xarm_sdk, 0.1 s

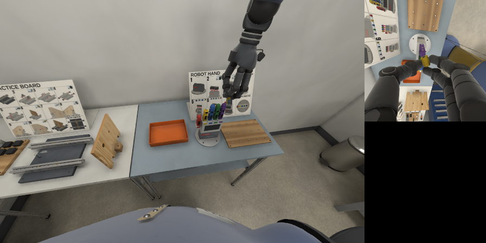R 572 -149 310, -14 10 -98, -95 -30 10, 5, tips 0 -17 175, 15 17 178, -15 4 175. Base. Camera 133 2 614, 66 6 -75, 9 -100 0
arm.set_servo_cartesian([571.6, -148.9, 310.4, 174.0, 8.0, -73.3])
arm.set_gripper_position(27)
arm.move_thumb(0.0, -17.0, 175.4)
arm.move_index(15.2, 16.9, 178.4)
arm.move_middle(-15.2, 3.9, 175.0)
base.move(0.0, 0.0, 0.0)

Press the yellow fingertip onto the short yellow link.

arm.set_servo_cartesian([569.3, -120.9, 317.1, 174.0, 8.0, -81.8])
arm.set_gripper_position(0)
arm.move_thumb(0.0, -10.5, 173.4)
arm.move_index(15.2, 7.1, 175.1)
arm.move_middle(-15.2, 3.9, 174.6)
base.move(0.0, 0.1, 0.0)
